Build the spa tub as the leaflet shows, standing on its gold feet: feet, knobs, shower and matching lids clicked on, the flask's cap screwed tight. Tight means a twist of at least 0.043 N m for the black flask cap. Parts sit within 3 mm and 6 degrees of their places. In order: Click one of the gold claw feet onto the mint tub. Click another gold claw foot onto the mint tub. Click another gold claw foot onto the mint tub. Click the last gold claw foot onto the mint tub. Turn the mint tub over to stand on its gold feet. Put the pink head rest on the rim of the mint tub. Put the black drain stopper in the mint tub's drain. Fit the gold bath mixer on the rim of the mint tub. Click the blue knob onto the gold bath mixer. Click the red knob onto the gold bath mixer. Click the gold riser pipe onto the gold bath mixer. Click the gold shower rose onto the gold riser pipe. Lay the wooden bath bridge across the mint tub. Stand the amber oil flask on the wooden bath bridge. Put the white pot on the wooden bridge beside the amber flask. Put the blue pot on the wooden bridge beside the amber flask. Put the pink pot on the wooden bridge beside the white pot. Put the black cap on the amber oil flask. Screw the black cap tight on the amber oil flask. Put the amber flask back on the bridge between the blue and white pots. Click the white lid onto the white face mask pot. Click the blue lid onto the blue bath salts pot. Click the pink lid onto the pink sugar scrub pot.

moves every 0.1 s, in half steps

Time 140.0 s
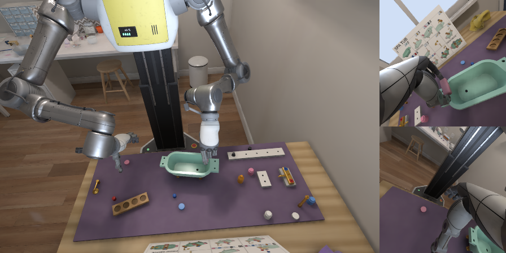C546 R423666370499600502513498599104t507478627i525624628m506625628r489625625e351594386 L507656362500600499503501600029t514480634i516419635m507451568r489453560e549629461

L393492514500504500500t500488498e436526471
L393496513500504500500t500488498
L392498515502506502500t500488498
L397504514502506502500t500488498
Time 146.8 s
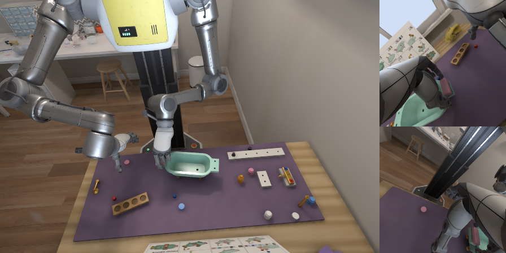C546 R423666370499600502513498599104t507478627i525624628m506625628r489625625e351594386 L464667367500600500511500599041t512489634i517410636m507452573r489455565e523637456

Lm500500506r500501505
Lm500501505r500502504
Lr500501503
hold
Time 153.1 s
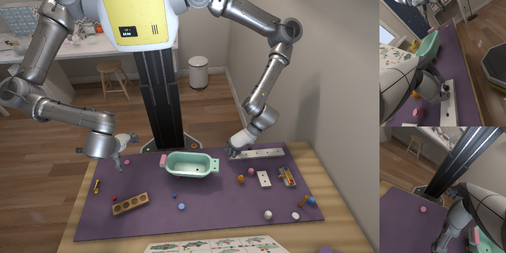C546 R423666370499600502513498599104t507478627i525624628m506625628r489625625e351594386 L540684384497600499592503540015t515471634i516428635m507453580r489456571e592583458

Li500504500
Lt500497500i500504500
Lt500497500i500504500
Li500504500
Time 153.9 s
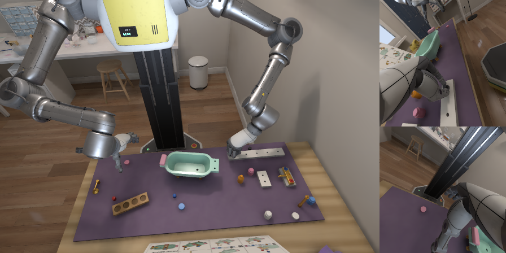C546 R423666370499600502513498599104t507478627i525624628m506625628r489625625e351594386 L540684384497600499592503540002t516464634i517438636m507453580r489456571e592583458

Li500503499m500500499
Lt500494498i501507497m500500497r500500498
Lt501489496i502510495m500500496r500500497
Lt501489496i502510496r500500497
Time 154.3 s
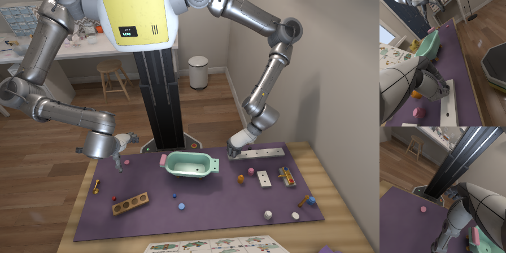C546 R423666370499600502513498599104t507478627i525624628m506625628r489625625e351594386 L540684384497600499592503540001t516463634i517440635m507453578r489456569e592583458

Lt501489497i502510497m500500497r500500497
L498494502t501490497m500500497r500500497
L498490502t500490497m500500497r500500497
L498482500t500490497m500500497r500499497
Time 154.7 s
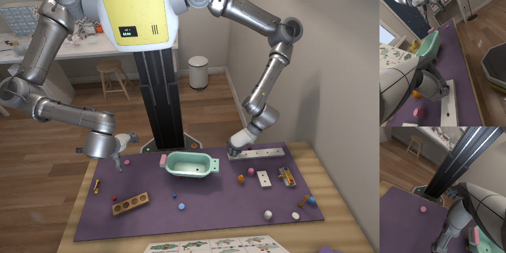C546 R423666370499600502513498599104t507478627i525624628m506625628r489625625e351594386 L541684384497600499592503540000t516463634i518440635m507453575r489456566e592583458

L498474500t501490497m500500497r500499497
L496460500500502500500
L496448500500506500500t501490497m500500497r500499497
L483438493500512500500
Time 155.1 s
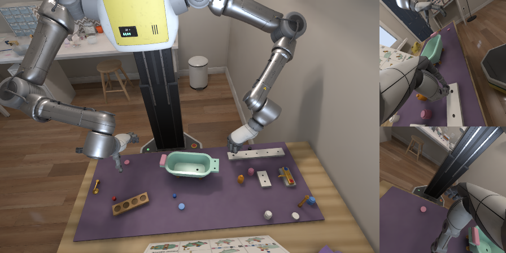C546 R423666370499600502513498599104t507478627i525624628m506625628r489625625e351594386 L540676384497600499592503538000t516463634i518440635m507453571r489455562e594577459

L459434485500520500500t501490497m500499497r500499498
L436438473500524500500
R498500502 L423450462500524500500
L413464457502524500500e474526426
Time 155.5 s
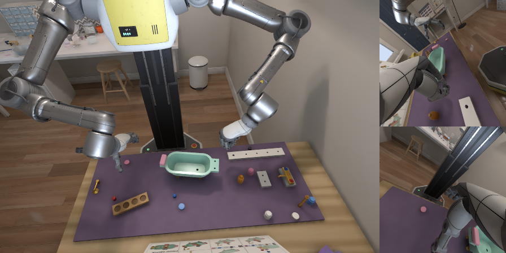C546 R423666370499600502513498599104t507478627i525624628m506625628r489625625e351594386 L528663378497600499597503523001t516463634i518440635m507452568r489454560e594576450

L407476455502524500500e464534417
L405490454500524502500e455542416
L405504456500524502500
L413522461500524500500
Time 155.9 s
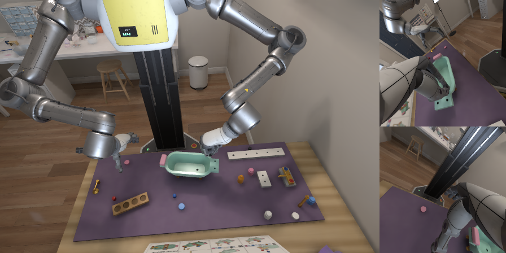C546 R423666370498600502513498599104t507478627i525624628m506625628r489625625e351594386 L509661368496600501600504505001t516463634i518440635m507452568r489454560e585584433

L428538468498524500500
L452546478498520500500
L477544490500514500500
L492534497500508500500
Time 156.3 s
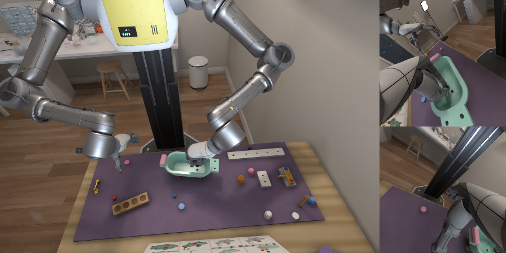C546 R423666370499600502513498599104t507478627i525624628m506625628r489625625e351594386 L498671363496600502599504490001t516463634i518440635m507452568r489454560e574593423

L498522502
L498514504
L500506502
L500502500
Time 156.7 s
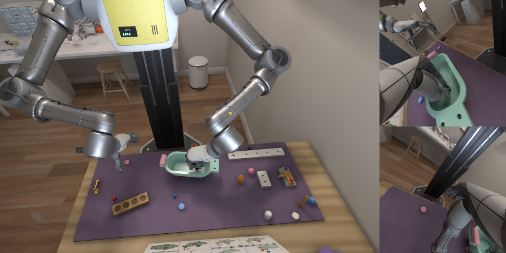C546 R423666370499600502513498599104t507478627i525624628m506625628r489625625e351594386 L497675363496600501599504488001t516463634i518440635m507452568r489454560e572595422

hold
hold
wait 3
L500504504
L502508506498500498500
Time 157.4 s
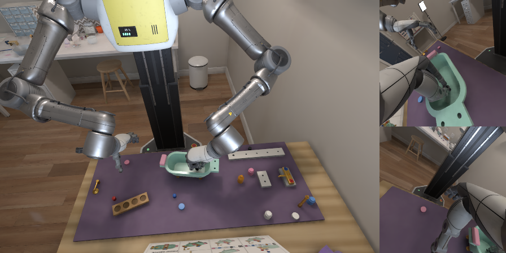C546 R423666370499600502513498599104t507478627i525624628m506625628r489625625e351594386 L498675363497600501599504489001t516463634i518440635m507452568r489454560e572595422

L500506504
L498504502
hold
L496500502
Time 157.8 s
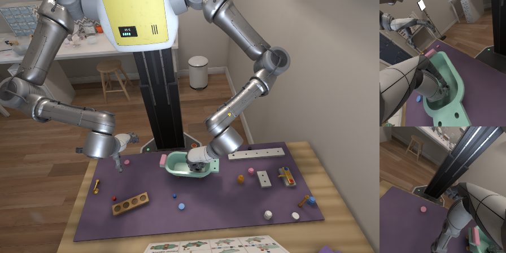C546 R423666370499600502513498599104t507478627i525624628m506625628r489625625e351594386 L498677363497600501599503488001t516463634i518440635m507452568r489454560e572595423

L498500502
hold
hold
L500498504
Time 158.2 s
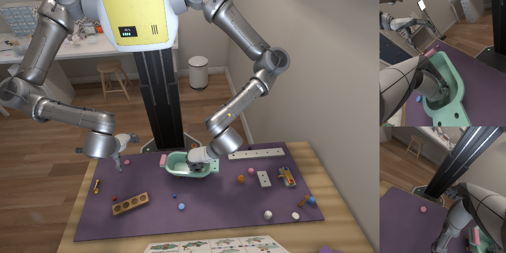C546 R423666370499600502513498599104t507478627i525624628m506625628r489625625e351594386 L498677363497600501599503488001t516463634i518440635m507452568r489454560e571596423

L500500504
L498500502
hold
hold
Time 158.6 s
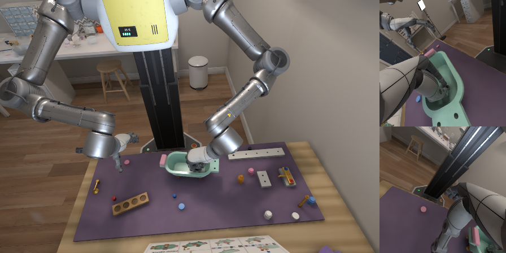C546 R423666370499600502513498599104t507478627i525624628m506625628r489625625e351594386 L498677363497600501599503489001t516463634i518440635m507452568r489454560e571596423

L500498502
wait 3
L498500502
L498502502
L498502502
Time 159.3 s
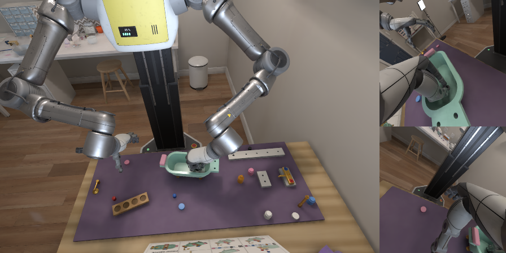C546 R423666370499600502513498599104t507478627i525624628m506625628r489625625e351594386 L498678363497600501599503489001t516463634i518440635m507452568r489454560e571596423

L500502502
hold
L498500502
hold
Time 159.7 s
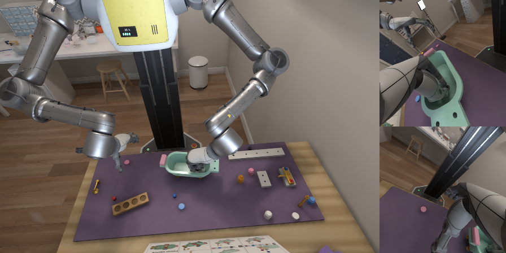C546 R423666370499600502513498599104t507478627i525624628m506625628r489625625e351594386 L498678363497600501599503489001t516463634i518440635m507452568r489454560e571596423

hold
hold
Lt501495499i500505498
Lt500499500i500501500
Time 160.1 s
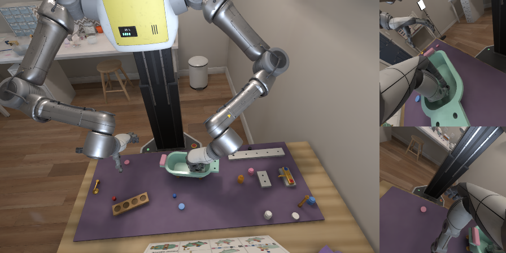C546 R423666370499600502513498599104t507478627i525624628m506625628r489625625e351594386 L498678363497600501599503488002t516463634i518440635m507452568r489454560e571596423

Lt500501500i500499500
hold
Lt500501500i500499500
Lt500501500i500499500
Lt500503500i500496500
hold
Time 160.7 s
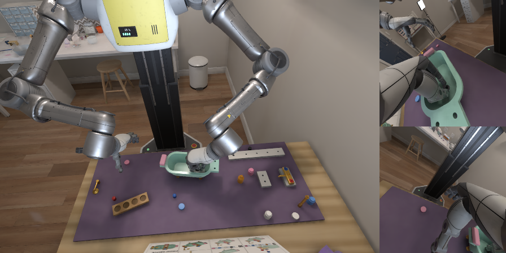C546 R423666370499600502513498599104t507478627i525624628m506625628r489625625e351594386 L498679363497600501599503488006t516466634i518436636m507452568r489454560e571596423

Li499496500m500500502r500501503
Li499497500m500500504r500501506
Lt500499500m500501504r500503507
Li499499500m500501508r500501506
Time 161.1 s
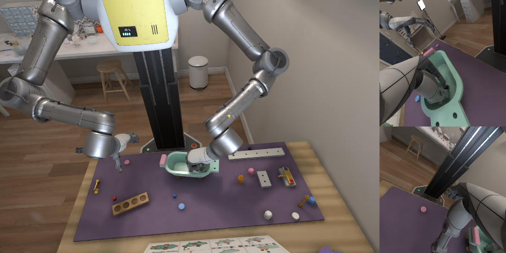C546 R423666370499600502513498599104t507478627i525624628m506625628r489625625e351594386 L498679363497600501599503488009t516467634i517432636m507452572r489457567e571596423

Lm500500505r500501505
Lm499499504
L500494502m499500502
L500488502m500500502
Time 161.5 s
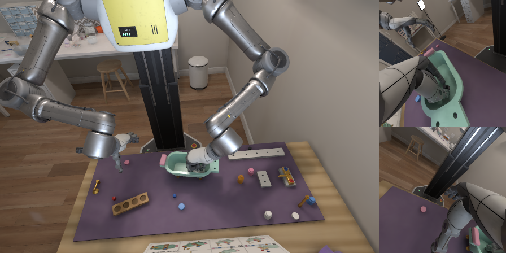C546 R423666370499600502513498599104t507478627i525624628m506625628r489625625e351594386 L498678363497600501599503489008t516466634i516432636m507453578r489457571e571596423

L498482502m500500502
L498476502m500500502
L500476500
hold
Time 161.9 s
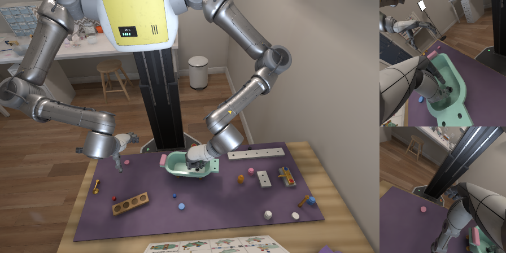C546 R423666370499600502513498599104t507478627i525624628m506625628r489625625e351594386 L498674363497600500599503489008t516466634i516432636m507453580r489457571e573594423

hold
hold
hold
L498486504t500502501i500498500
L498472504502500502500t499506500i500495500
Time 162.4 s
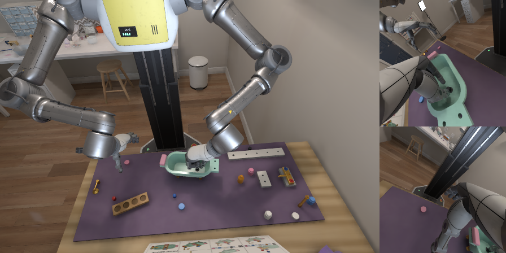C546 R423666370499600502513498599104t507478627i525624628m506625628r489625625e351594386 L498673363497600501599503488009t516467634i516432636m507453580r489457571e573594423

L498452502t499509500i500492500
L498440502500498500500t498510500i499489500
L508442501500486500500t498511500i499489500
L518452499500474500500t498511500i500489500
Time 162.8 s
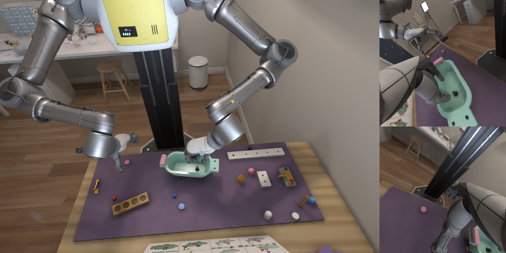C546 R423666370499600502513498599104t507478627i525624628m506625628r489625625e351594386 L498662363497600501600503493026t514478634i516420636m507453580r489457571e577589424

L536464501502466500500t498511500i500489500
L554474498500464500500t498511500i500489500e537470537
L568480497500462500500t498511500i500489500e537470543
L575484496500462500500t498511500i500489500e532474547
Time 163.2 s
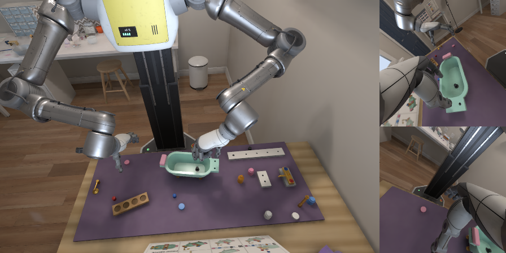C546 R423666370499600502513498599104t507478627i525624628m506625628r489625625e351594386 L509656362497600501598503519046t512492634i516406636m507453580r489457571e585582433

L579490494500462500500t498511499i500489499e528476546
L583494495500462498500t499508499
L587498495500462498500i500496500
L587500495500462498500
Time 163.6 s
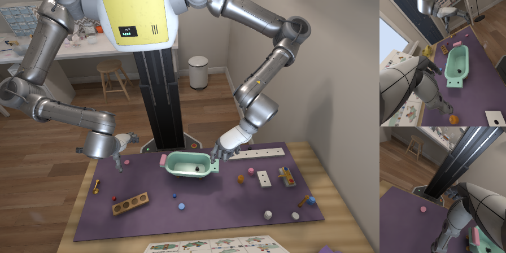C546 R423666370499600502513498599104t507478627i525624628m506625628r489625625e351594386 L528654360497600500589502546063t510503634i516395635m507453580r489457571e592577443

L589502497500462500500
L591504495500462498500
L591508495500460498500
L589510495500460498500
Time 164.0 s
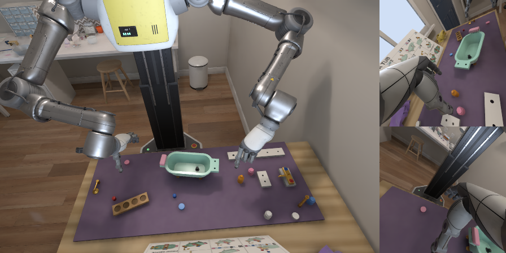C546 R424666370499600502513498599104t507478627i525624628m506625628r489625625e351594386 L548656359497600500571502570063t510503633i516395636m507453580r489457571e595573452

L589512497500462498500
L589514497500462498500
L587516495500462498500
L583520495500462498500
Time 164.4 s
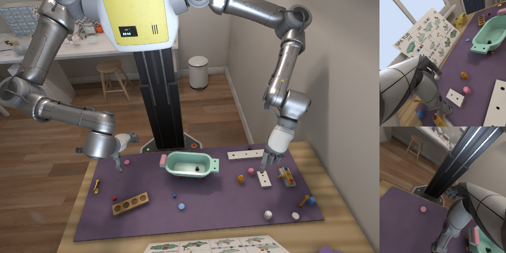C546 R423666370499600502513498599104t507478627i525624628m506625628r489625625e351594386 L567659357497600501548501588063t510503633i516395636m507453580r489457571e596572457

L579524496498462498500
L574528498500462496500
L571530496500460496500
L563536495500462498500
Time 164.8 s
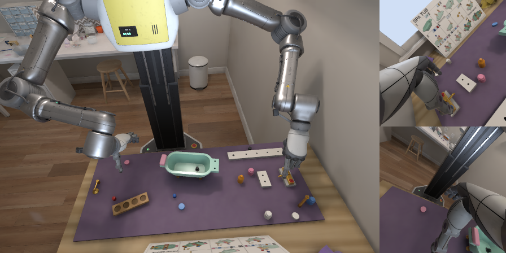C546 R423666370499600502513498599104t507478627i525624628m506625628r489625625e351594386 L584665356498600501521500598063t510503633i516395636m507453580r489457571e594579461

L548538498498464498500
L534538499498468496500
L518532499500476496500
L506526502500482498500
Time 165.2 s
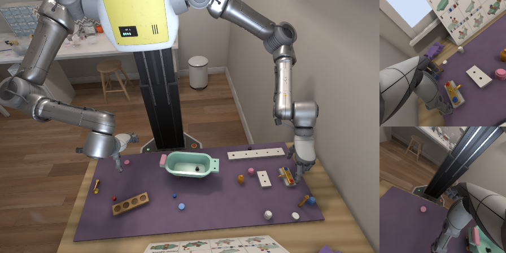C546 R424666370499600502513498599104t507478627i525624628m506625628r489625625e351594386 L593673355498600501498499600063t510503633i516395636m507453580r489457571e589589462

L500520502500490498500
L498516502500496498500
L496508502
L496504502
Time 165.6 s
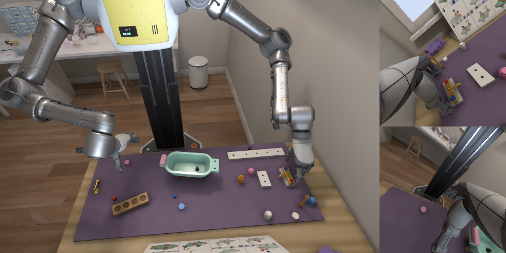C546 R423666370499600502513498599104t507478627i525624628m506625628r489625625e351594386 L594677356499600501493499600063t510503633i516395636m507453580r489457571e587594463

hold
hold
hold
L496510502
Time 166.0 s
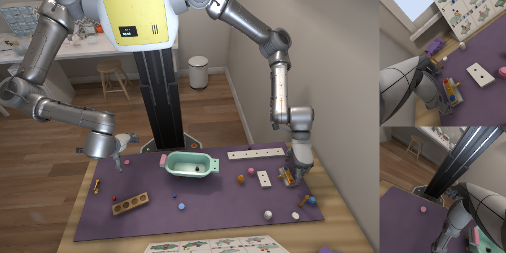C546 R423666370499600502513498599104t507478627i525624628m506625628r489625625e351594386 L593678355499600500494499600063t510503633i516395636m507453580r489457571e586594463

L496522502
L496526502498500498500
L496522502
L498516504
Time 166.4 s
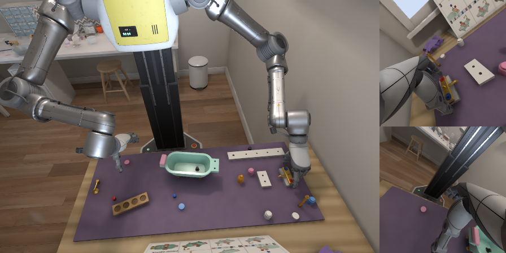C546 R424666370499600502513498599104t507478627i525624628m506625628r489625625e351594386 L593683355500600500494500600063t510503633i516395636m507453580r489457571e584598462

L498508502500500500500
L498504502
L498502502
hold
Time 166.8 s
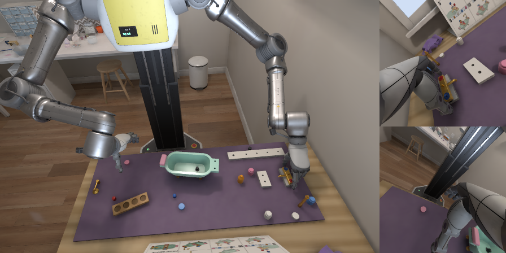C546 R423666370499600502513498599104t507478627i525624628m506625628r489625625e351594386 L593685355499600500494500600063t510503633i516395636m507453580r489457571e583599461

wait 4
Lt501495500i500503500
Lt501494500i500504500
Lt501494501i500504500
Lt501494501i500504500
Lt501495500i500504500
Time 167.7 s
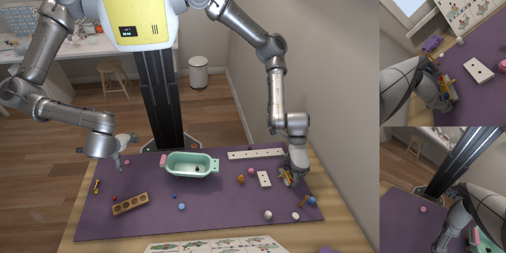C546 R423666370499600502513498599104t507478627i525624628m506625628r489625625e351594386 L593685355499600500494500600054t511496634i516400636m507453580r489457571e583599461

Lt500497500i500504500
Lt500498500i500504500
Lt500502500i500504500
Lt500498500i500501500
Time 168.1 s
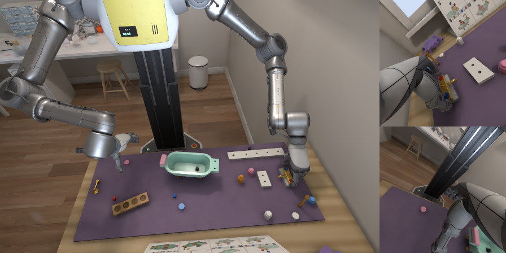C546 R423666370499600502513498599104t507478627i525624628m506625628r489625625e351594386 L593685356499600500494500600050t511494634i516404636m507453580r489457571e583599461

Lt500492500i500506500m500500498r500500499
Lt501485499i501511500m500500496r500500497
Lt501485499i501513500
Lt501484499i501515500m500500497r500500497
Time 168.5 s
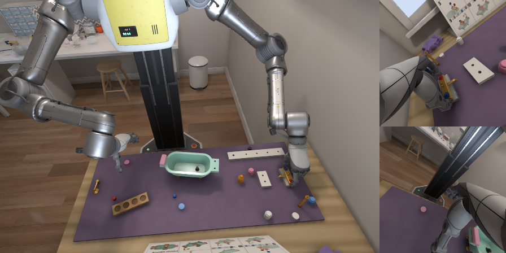C546 R423666370499600502513498599104t507478627i525624628m506625628r489625625e351594386 L593685356499600500494500600047t512492634i516405636m507452576r489457568e583599461

Lt501485500m500500497r500500497
Lt501485500m500500497r500500497
Lt501485500m500500497r500499497
Lt501485499m500500497r500499497
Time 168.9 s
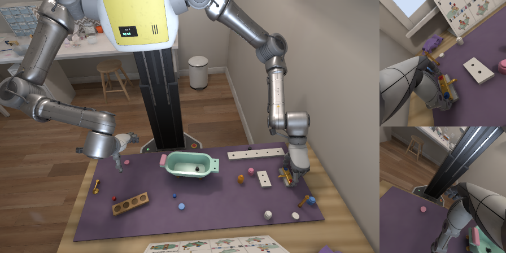C546 R423666370499600502513498599104t507478627i525624628m506625628r489625625e351594386 L593685356499600500494500600047t512492634i517405636m507452573r489456565e583599461

Lt501485499m500500497r500499497
Lt501485499m500500497r500499497
Lt501485499m500499497
L498494502t501485499r500499499
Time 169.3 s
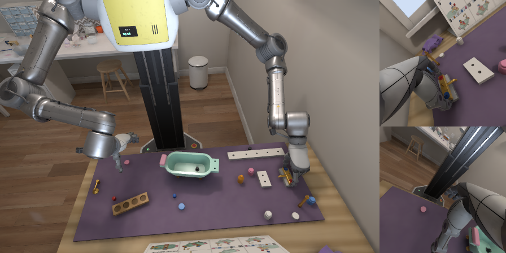C546 R423666370499600502513498599104t507478627i525624628m506625628r489625625e351594386 L593685356499600500494500600047t512492634i517405636m507452569r489455561e583599461

L498490502t501485499r500498499
L498482502t501485499
L498472502t501485499
L492460503t501485499
